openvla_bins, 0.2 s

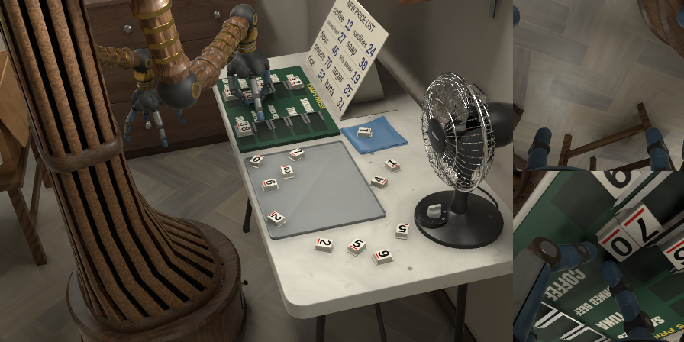R -16 -230 2027, 8 81 59, 97 -19 12, 14, tips 0 -16 179, 146 0 157, 0 17 180, -146 0 157. L -380 -157 2334, 8 81 58, 44 50 -75, 195, tips 0 110 179, 110 0 179, 0 -110 179, -110 0 179. Base. Camera 1774, -8 -81 -58

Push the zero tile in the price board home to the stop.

128 128 128 128 128 128 14 128 127 129 128 128 128 128 129 129 128 128 128 128 128 128 128 128 128 255 128 128 128 128 128 128 128 128 128 128 128 128 128 128 128
